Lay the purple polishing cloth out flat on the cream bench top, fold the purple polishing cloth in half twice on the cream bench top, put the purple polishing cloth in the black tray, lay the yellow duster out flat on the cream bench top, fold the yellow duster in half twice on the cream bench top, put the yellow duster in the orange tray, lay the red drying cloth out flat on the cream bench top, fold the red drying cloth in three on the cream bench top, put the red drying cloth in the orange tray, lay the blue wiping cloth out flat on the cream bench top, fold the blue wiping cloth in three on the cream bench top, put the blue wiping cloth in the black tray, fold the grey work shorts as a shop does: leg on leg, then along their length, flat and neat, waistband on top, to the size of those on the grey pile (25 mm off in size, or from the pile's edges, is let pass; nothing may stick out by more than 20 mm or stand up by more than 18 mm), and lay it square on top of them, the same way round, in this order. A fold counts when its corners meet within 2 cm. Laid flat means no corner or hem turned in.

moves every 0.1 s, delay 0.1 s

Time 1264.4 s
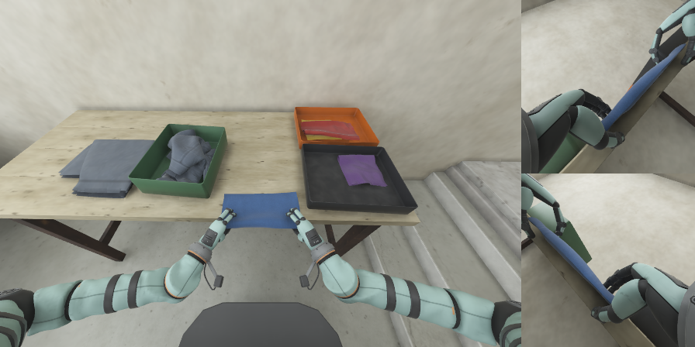C550 R525630310466565568471424558034t512515605i518562605m503562605e614600244 L476630310533565569472576442031t513483604i517440605m503439605e386599248 E500540

R500500498t500504500i500495500m500495500 L499500499501500500500t500496500i500505500m500505500
R501499497501501500500t500504500 L498499498
R502499496t500504500i500495500m500495500 L498498496t500496501m500505500
R502497496t500504500m500496500 L498497496t500496500m500503500
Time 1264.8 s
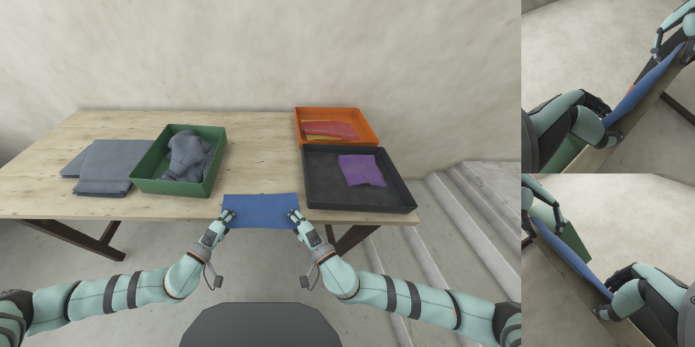C550 R525630309467564569472424558026t513520604i518558605m503558605e614600244 L476629309533564569472577443025t513480604i518443606m503442605e386598248 E500540

R501497497t500501500m500499500 L498499497t499500500i500502500m500501500
Rt500506499i500495499m500498500 Lt500495499i500506499m500502499
Rt501511497i499492498m500496499 Lt501491498i500509498m500504499
R500502499t501511497 Lt501488497i500509497m500504499
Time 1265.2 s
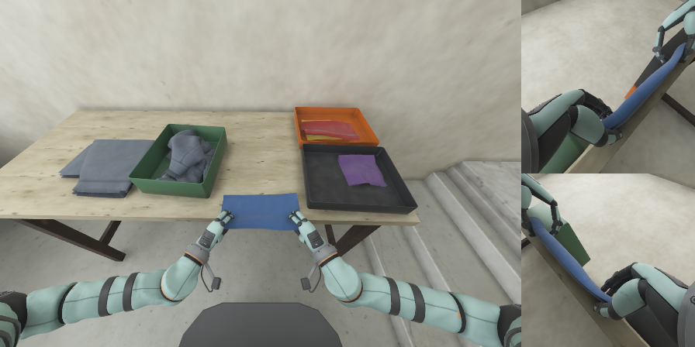C550 R525629309467564569472423558018t513524604i518554605m503555605e615600243 L475628308533564569472577443019t513477604i517447605m503445605e385598247 E500540

Rt500497501i500502501m501500500 Lt500492498i500506498m500504499
Rt499498501i500501500m500499500 Lt500498500i500503499m500502500
Rt499500500i500498500 Lt500501501i500502500
R500503500t500502500i500498500 Lt500502501
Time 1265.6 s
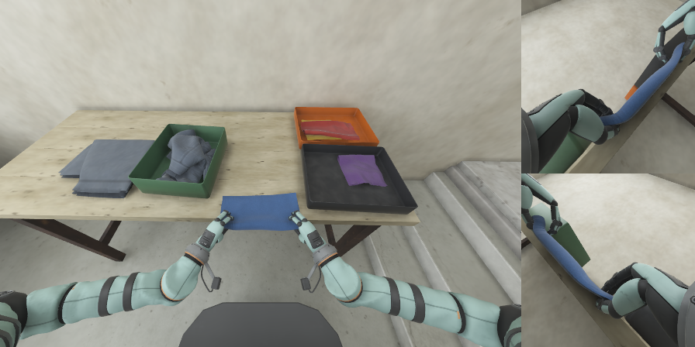C550 R525629308467564569472423558011t513528603i517551604m504552605e615600243 L475628308533564569472577443007t513470603i518451604m503449604e385598247 E500540

Rt500500501 Li500502500
Lt500501500m500501500
hold
Rm500499500 Lt499501500i500501500
hold
R500501499t500504499i500497500m500497500 L501501499t500497499i500504499m500502500
R500500498t501508497i500494498m500496499 L501500498t501492498i499506498m500503499
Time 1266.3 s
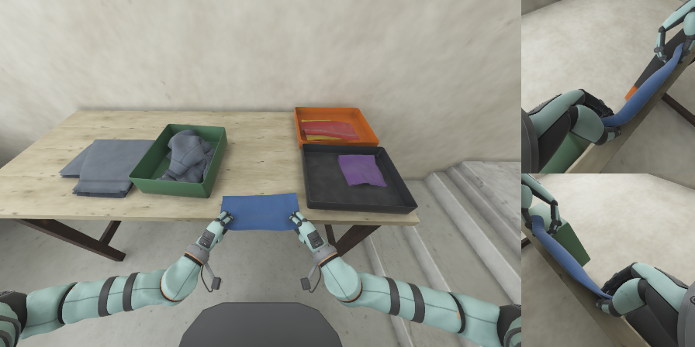C550 R525629309467564569472423558010t513529604i517550605m503552605e615600243 L475628308533564569472577443010t513473604i518451605m503449605e385598247 E500540

R500499497499500500500t501510497i500492498m500495499 L501499498t501490497i499507497m500504498
R501498496t501509497 L500499497i499507498m500503499e499498502
L500499497
R500501499i499494498m500496499 Lt500494498
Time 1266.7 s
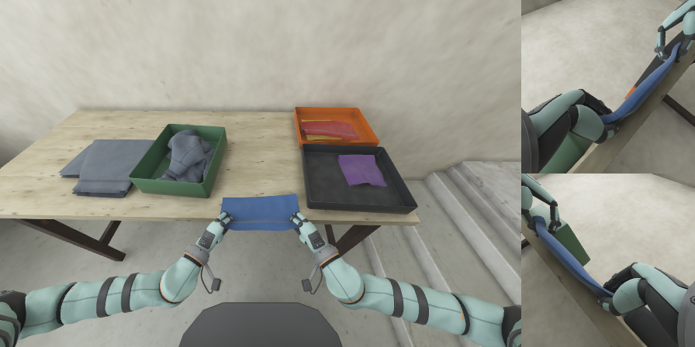C550 R526627307467565569472424558002t513533603i518547605m503549605e616599243 L476627307533564569472577443002t514468603i517454605m503452604e384597247 E500540

Rt501507498 Li500507497m500502499
Lt500493498m500503499
Ri500494498
Rt501506498
Rt500504499i500495499
Rt500503499i500496499 L500503499
Rt500502500i500497499m501498499
Rt500501500i500498499
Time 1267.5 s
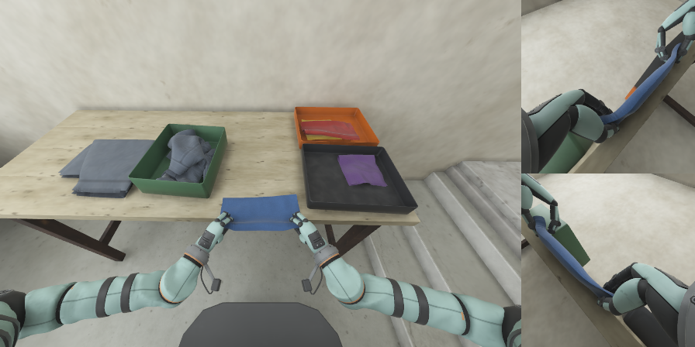C550 R525627307467565569472424558002t513533603i517547605m503549605e616599243 L476627307533564569472577443001t514468603i518454605m503453604e384597247 E500540

Rt500501500
Ri500499500
Rt500501500
Rt500505499i500496499m500498500
Rt501509497i500493497m500496499
Rt501511496i499492497m500495499
Rt501511496i499492497m500495498
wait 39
R500496501e502495506 L500495501
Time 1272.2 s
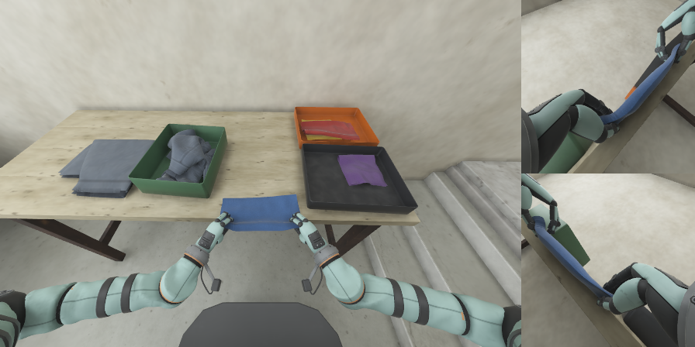C550 R525627307467565569472424558001t513533604i517546605m504547605e616599243 L476627307533564569472577443001t514468603i518454605m503453604e384597247 E500540

R500489503500499499500 L500488503
R501482508498499498500 L500481508498499500500
R501477512496500498500 L501476512496499501500t500493498
R500474514494501498500 L501475515494499503500e497484521
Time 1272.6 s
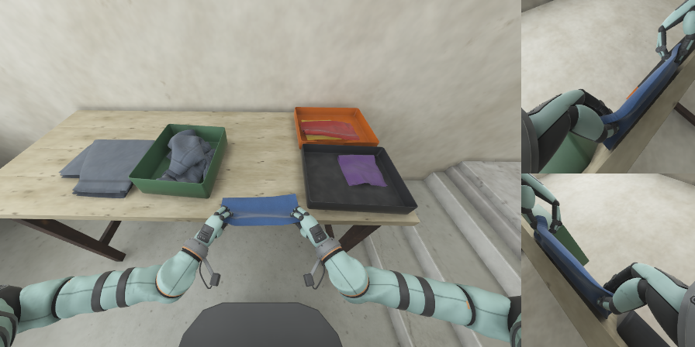C550 R526621310468567567470426560001t513533604i517546605m504547605e617596246 L476620310532566568472575440001t514467603i518454605m503454604e384595249 E500540

R499474515493502497500 L500476516493499504500
R500475516493501496500e501481526 L502476516493499503500i499508498
R503475517494501496500 L504476515493499503500
R505474518494502497500 L505476516494499503500t500493497
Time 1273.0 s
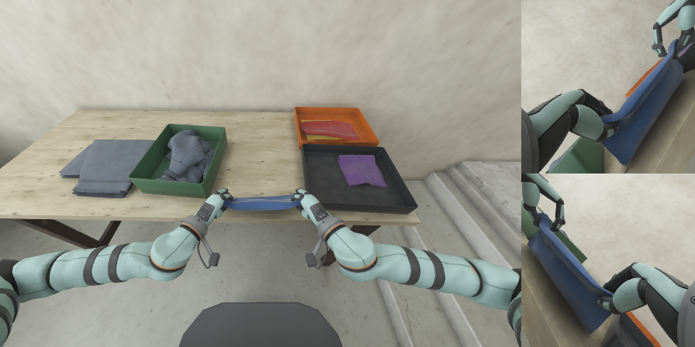C550 R526609317472575560468434568001t513533604i517546605m504547605e618589256 L476609317528574561469567432001t514467603i517454605m503454604e383588259 E500540

R506475518494502498500e503472522 L505477517494499503500t500492497i500508497m500502500e506480527
R506475518494501498500 L506477518494500503500
R507475518494501497500 L507478518494500503500i500508497
R511480516495502497500 L512482516495499502500t500491497m500502499
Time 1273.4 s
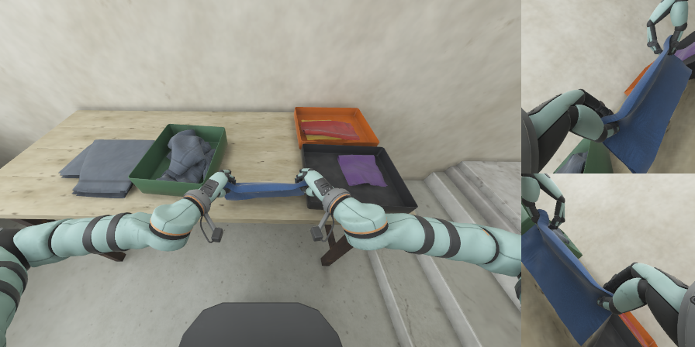C550 R528598325476581553467442574001t513533604i517546605m504547605e619578265 L479599325524581554467559426000t514468603i518455605m503455604e386580270 E500540

R516485514497502498500 L518487514497500501500
R522489513498501499500 L522491514498501501500
R525492513498501500500 L525493515498501501500e525496524
R526493513498502500500 L527494515
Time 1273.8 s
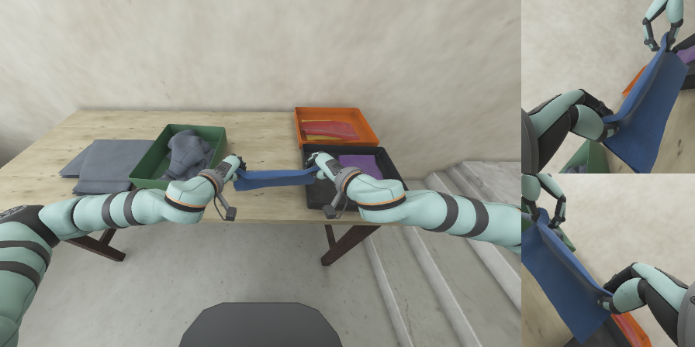C550 R536592332480584550467446578001t513533604i517546605m504547605e622566267 L487594332523584549465554424000t514468603i518455605m503455604e394577280 E500540

R527492513499502499500 L526493514499500501500
R527492512499502499500 L525493514499501501500
R526493512499501499500 L525494513499501500500e525493517
R526493512498501499500 L526493513499501500500
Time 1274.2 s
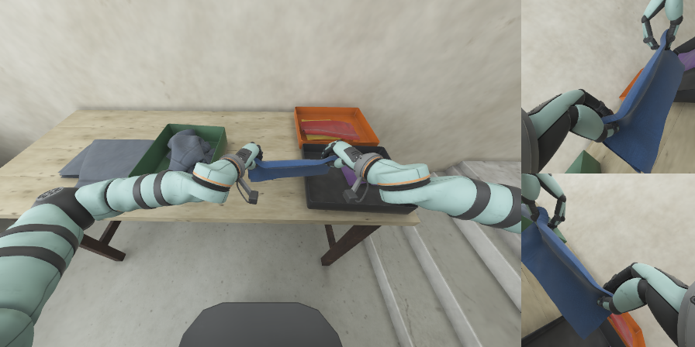C550 R548588338482586548469449580001t513533604i517546605m504547605e627556261 L499590339522585547464552423000t514468603i518455605m503455604e405576289 E500540

R526492512498502499500 L527493514498501501500
R527492513 L527493514
R527493514499502500500 L527493515499500500500
R527494513498502499500 L527494515499501500500
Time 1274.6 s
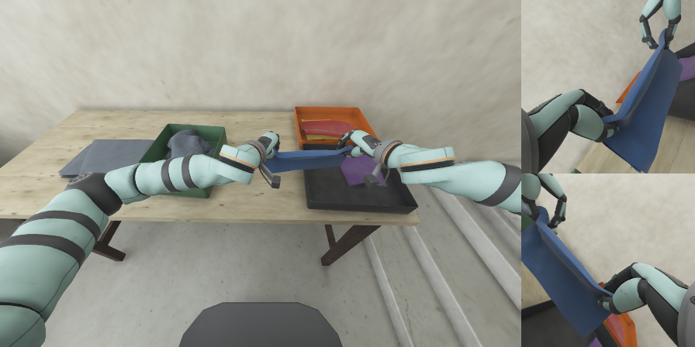C550 R560584344483587546470451582001t513533604i517546605m504547605e629548256 L511587345521587545463549422000t514468603i518455605m503455604e418573296 E500540

R526496513 L526496515e527489509
R526498513 L525500515500500500500
R527501513500501500500 L525503515
R526502514 L525505515500501500500
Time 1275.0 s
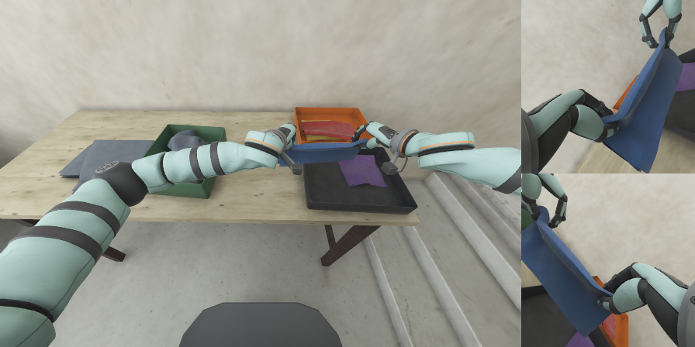C550 R572583351485588545470452583001t513533604i517546605m504547605e630543254 L523586353521588543462548421000t514468603i518455605m503455604e430569300 E500540

R525503515500501499500 L525505515
R526504515500502499500 L525504515
R527504514 L526504515
R526504513499501500500 L525503515e531490500
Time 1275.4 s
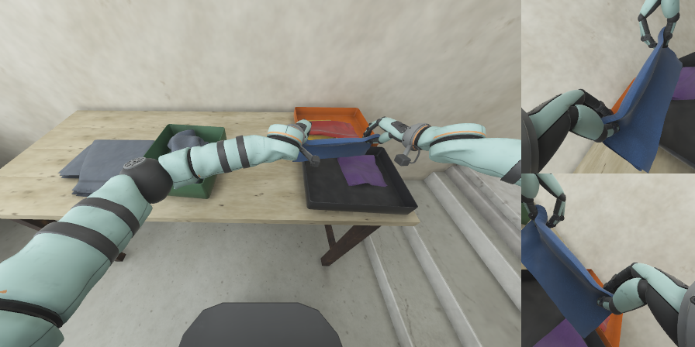C550 R584585358486588545472453584001t513533604i517546605m504547605e629541254 L535588360521588543461547421000t514468603i518455605m503455604e443568301 E500540

R525503512 L524503514500500500500
R521502511e494484510 L520503512e517495497
R518501510500501499500 L516504511
R518501510 L516504511
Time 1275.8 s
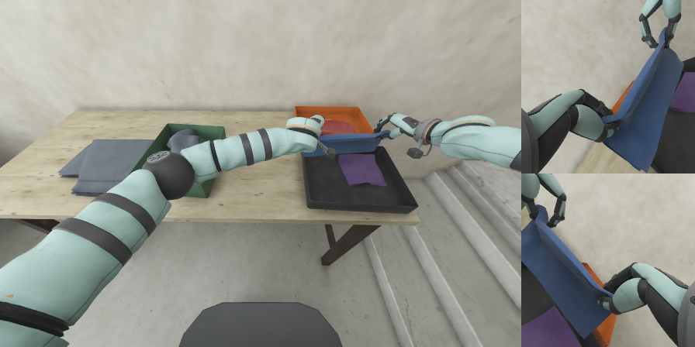C550 R594585363486588544473453584001t513533604i517546605m504547605e627535257 L545588365521588542461547421000t514468603i518455605m503455604e456563301 E500540

R519504510 L518506511501501500500e530491490
R518510509 L517512511501501500500
R512522509500500500500 L511523512
R505522511 L503525512e520500491
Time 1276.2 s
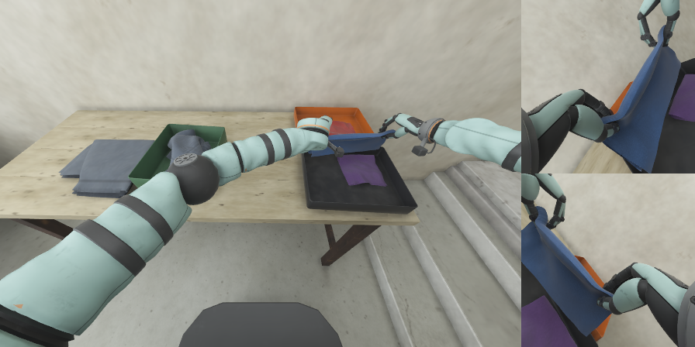C550 R602589369486589544473454584001t513533604i517546605m504547605e627542260 L553593372521588542460547421000t514468603i518455605m503455604e469562298 E500540

R500520507 L498524508
R499514504 L498515504e514498493
R500507501 L498508501
hold
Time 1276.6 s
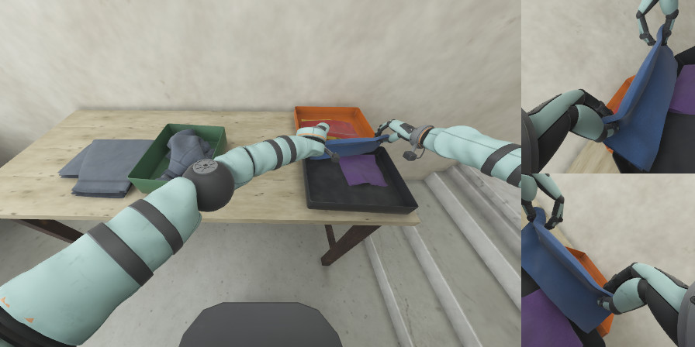C550 R603597372487589544473454584001t513533604i517546605m504547605e626550263 L554601375521588542460547421000t514468603i518455605m503455604e476562294 E500540

R499501499 Li499509497
L498501499
hold
hold
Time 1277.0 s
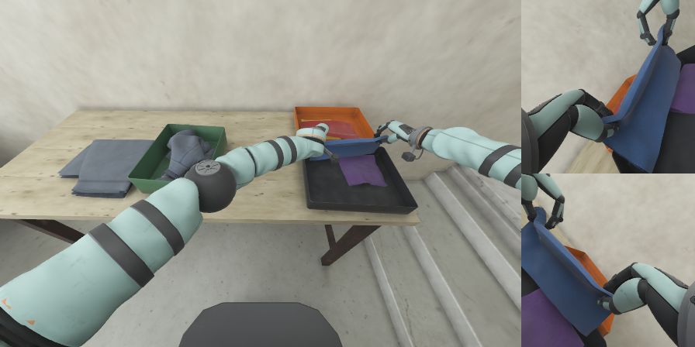C550 R603597372487589544473454584001t513533604i517546605m504547605e626550263 L554602375521588542460547421000t514468604i518455606m503455604e477561293 E500540

Lt500490497
hold
Lm501502500
hold
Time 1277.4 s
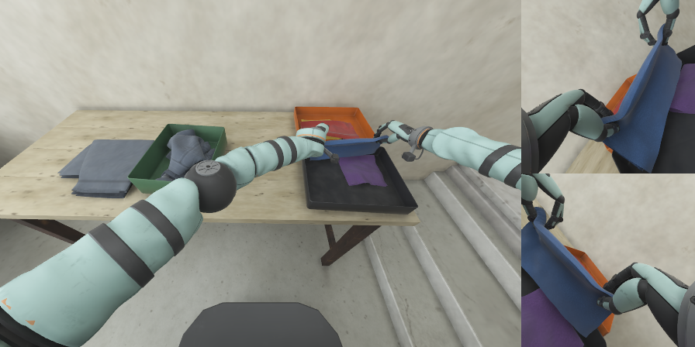C550 R603597372487589544473454584001t513533604i517546605m504547605e626550263 L554602375521588542460547421000t514468604i517455606m503455604e477561293 E500540

Lt500490496i499510496m500503499
Lt500489496
hold
Li500510496
hold
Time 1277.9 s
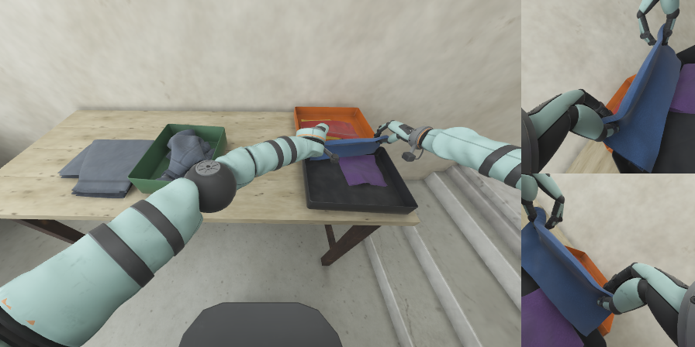C550 R603597372487589544473454584001t513533604i517546605m504547605e626550263 L554602375521588542460547421000t513468604i517455606m503456604e477561293 E500540

hold
hold
R499500498 L498500498
R499502496501500500500 L498503496501500499500
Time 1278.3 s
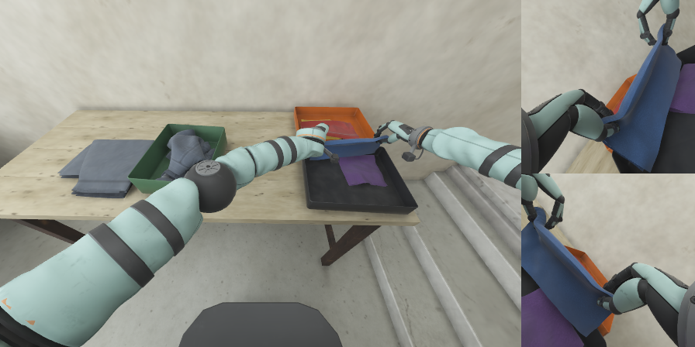C550 R603597372487589544473454584001t513533604i517546605m504547605e626550263 L554602375521588542460547421000t514468604i518455606m503456604e477561293 E500540

R499505493502500501500 L499506493502500499500
R498507490503500501500 L499509490503500499500e492502504
R498510488504500501500 L499511487504500498500
R497510487504500501500 L499511486504500498500
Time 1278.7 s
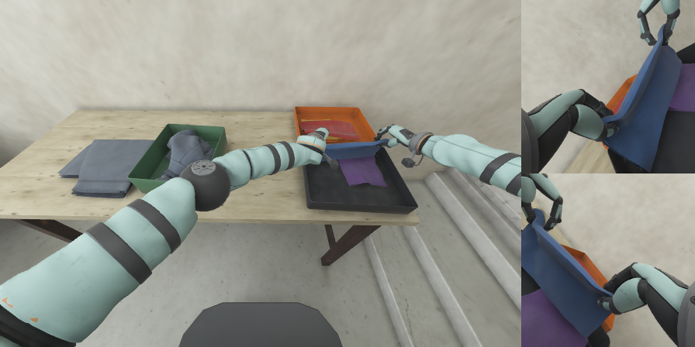C550 R603600368486586548474450582001t513533604i517546605m504547605e628553259 L554605371523586546461552423000t514468604i518455606m503456604e473564295 E500540

R498509486503500501500 L499509485503500499500
R498508486503500501500 L498508483502500499500
R498508486 L498506483502501499500
R499506488502500500500 L498505487502501499500
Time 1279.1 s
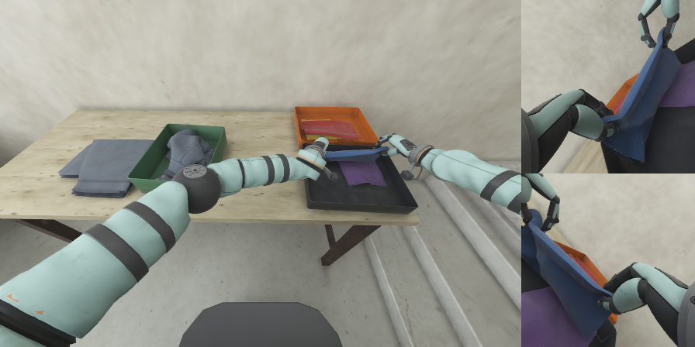C550 R603604363485584552475446580001t513533604i517546605m504547605e629556255 L554608366524584549462555425000t514468604i518455606m503456604e469567296 E500540

R499503491 L499504491501500499500
R498502495 L499502495
hold
R499500499
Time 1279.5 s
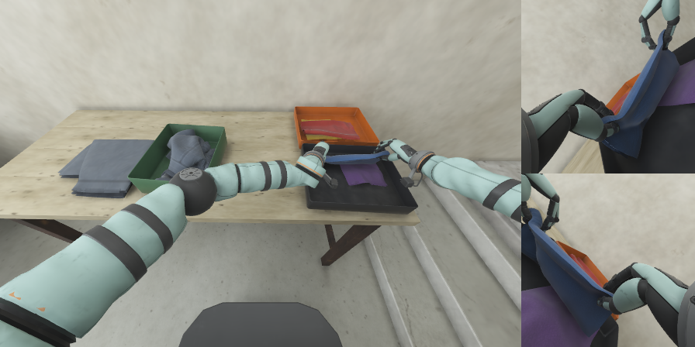C550 R602605360485583553475445580001t513533604i517546605m504547605e630558252 L554609363525583550463556426000t514468604i518455606m503456604e466570296 E500540

hold
hold
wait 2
R498499499 L498499499
hold
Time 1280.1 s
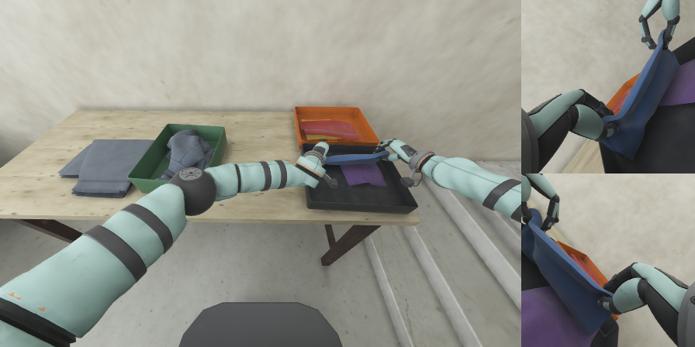C550 R602605360485584553475445580001t513533604i517546605m504547605e630558251 L554609363525583550463556426000t514468604i518455606m503456604e466570296 E500540

hold
hold
hold
R499502497 L499501497
R499504495 L500503495
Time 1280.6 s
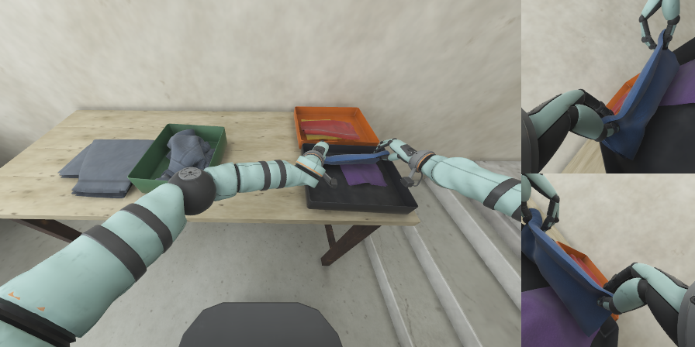C550 R602605360485584553475445580001t513533604i517546605m504547605e630557252 L554609363525583550463556426000t514468604i518455606m503456604e466570296 E500540

R499505492499500500500 L500505492499500501500
R499507490 L500506491498499501500e502499499
R499508489499500500500 L500506491
R500509490 L500507490499500501500
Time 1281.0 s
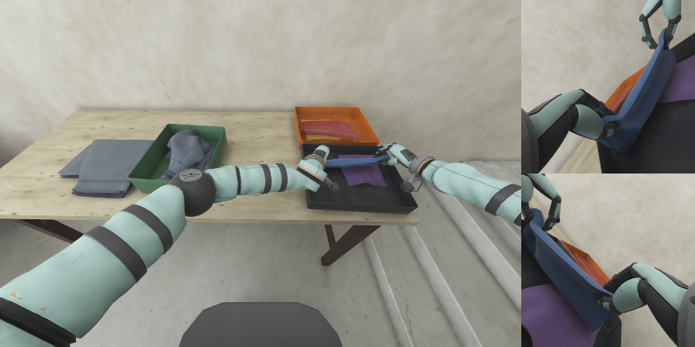C550 R602608357485584552475446580001t513533604i517546605m504547605e631558250 L554611360524584549463555425000t514468604i518455606m503456604e466571296 E500540

R500509491499499500500 L500508490499500501500
R499509491498499500500 L500507491498499500500
R500509490498500500500 L499507491498499501500
R500509490498500499500 L499507490498499501500
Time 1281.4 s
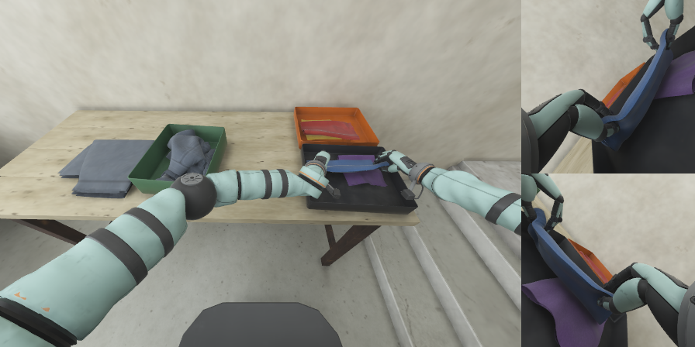C550 R603612353484585550475448581001t513533604i517546605m504547605e631560247 L554615356523585547463552423000t514468604i518455606m503456604e466573295 E500540

R499509490498500499500 L499508490498499501500
R499509491498500500500 L499508491498499501500
R499510491497500499500 L500508491498499501500
R499509491 L500508491498499501500
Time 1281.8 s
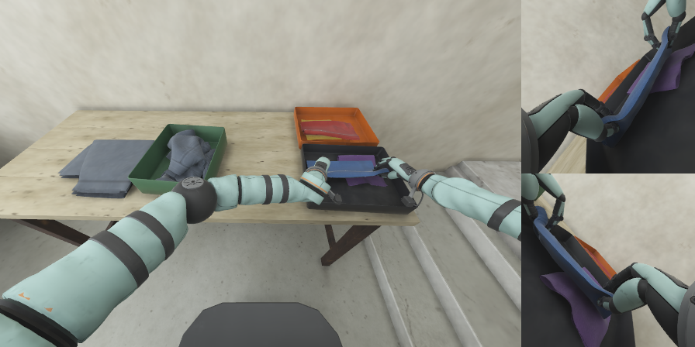C550 R603616349485587547474451583001t513533604i517546605m504547605e632560245 L554618352521587545463549421000t514468604i518455606m503456604e466575295 E500540

R499508491498500499500 L499508491498499501500
R499508491497500499500 L499508492498499501500
R499506492 L499507494498499501500e502499500
R499505494499500500500 L499505496
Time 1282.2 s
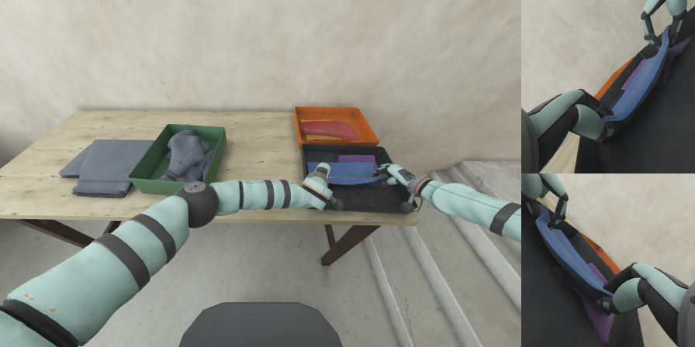C550 R603620345486589544474454585001t513533604i517546605m504547605e632557245 L554622349519589542463546419000t514468604i518455606m503456604e466577293 E500540

R499503497499500500500
R499501498 L499501498
hold
L499500499
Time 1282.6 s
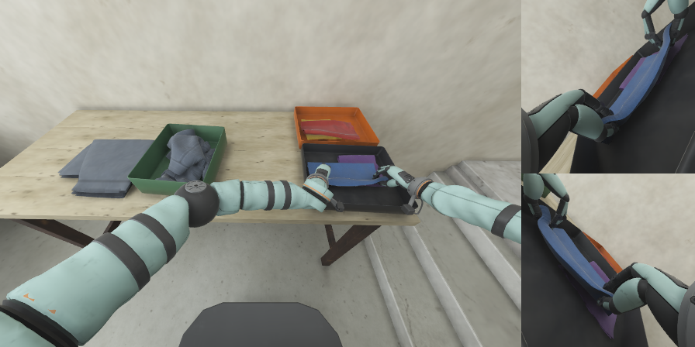C550 R603621344486589543474455585001t513533604i517546605m504547605e632557245 L554622348518589542464546419000t514468604i518455606m503456604e467577293 E500540

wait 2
R500500500 Lt500490496
R500499500t501504498i500498499m500501499 L498500500t500496498i499503498m500497500
R499499500t500493500i500508500m500509500 L498500500499500499500t499507500i500491500m500488501
R499499500501500499500t500485500i500515500m500515500 L498500499t499515501i500484500m500484501
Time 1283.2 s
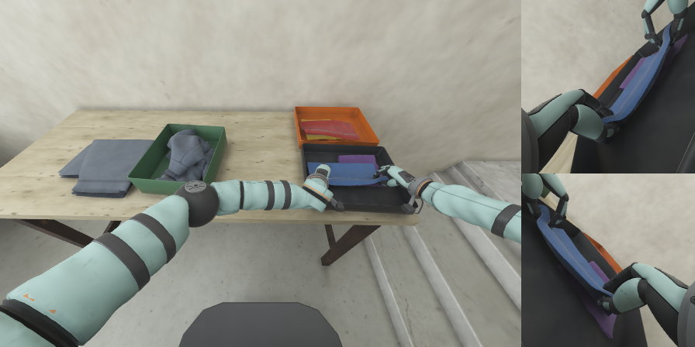C550 R603620344486589543474455585002t513532604i517546605m504547605e632557245 L554622348518589542464546419000t514468604i518455605m503455604e467576293 E500540

Rt500484501i500515501 Lt499516501i500483500m500486501
Ri500510500 Lt500510500i500490500
Ri500504500 Lt500504500
hold
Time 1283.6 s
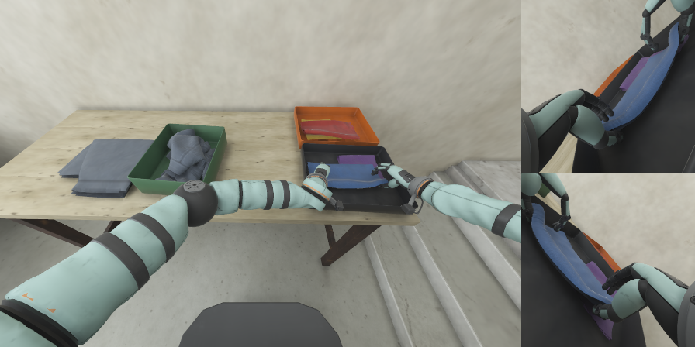C550 R603620345487589544473454585031t513518604i518561606m504561605e632556245 L554622348519589541464545418031t513482604i518438605m503439605e466577294 E500540

hold
R499499497 L499499497499500501500
R500499494 L499497495498500501500
R501499490499500500500 L498496493497500502500
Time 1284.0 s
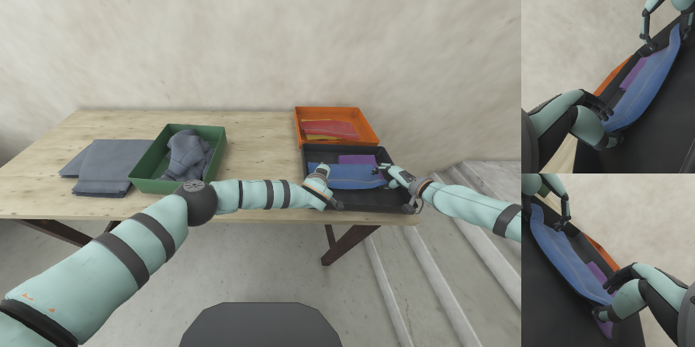C550 R603620344487589544473454585034t513516605i518562605m504562605e633556244 L554622347518590540464544418033t513484604i518438605m503438606e466576294 E500540

R501498488e502495492 L497495490495500503500
R501496489 L498494490494500503500
R501495489 L498493491493500503500
R502495489 L497494492492500504500
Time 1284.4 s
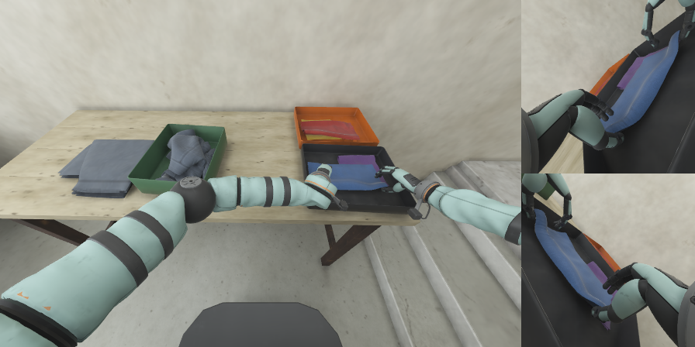C550 R604618340487589543473455585034t513516605i518562605m504562605e633554241 L553620343514593533462536415033t513484604i518438605m503438606e465575295 E500540

R501494490 L498494493492500504500
R500492493 L499491495494499502500
R499491497 L499489498496498501500
R498490499 L498489500496498502500
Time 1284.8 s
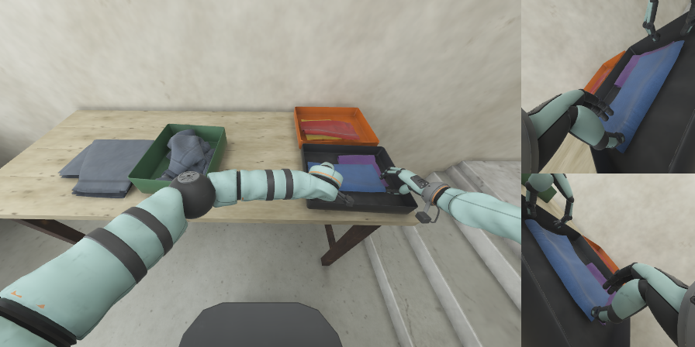C550 R605615336487589543473455585034t513516605i518562605m504562605e634550237 L553616341510597523462525411033t513484604i518438605m503438606e465572296 E500540

R499489500 L499489500496498502500
R499488500 L499488500497498501500
R499488499 L499488500497498501500
R499488499 L499489499497498501500e505489501
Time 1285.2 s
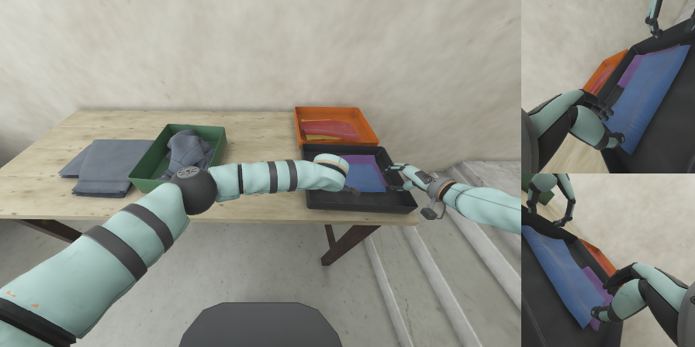C550 R605610336487589543473455585034t513516605i518562605m504562605e634546237 L552611341507598518464519409033t513484604i518438605m503438606e467569296 E500540

R499489499 L500489499497498501500
R499491499 L500491499498499501500
R499494499 L500494499498499501500
hold
